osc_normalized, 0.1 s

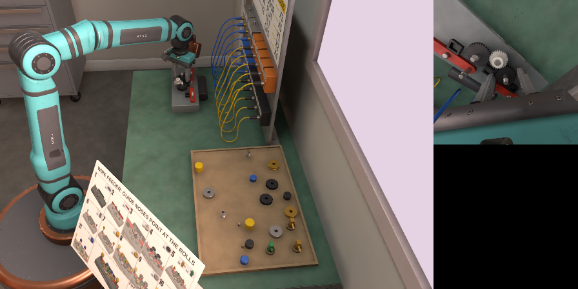R 668 171 66, 0 0 -100, -54 84 0, 48. Base. Camera 192 -1101 1018, 32 63 -71, 90 -44 2

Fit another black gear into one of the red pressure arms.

[0.000, 0.000, 0.056, 0.000, 0.000, 0.000, 0.13, 0.000, 0.000, 0.000]
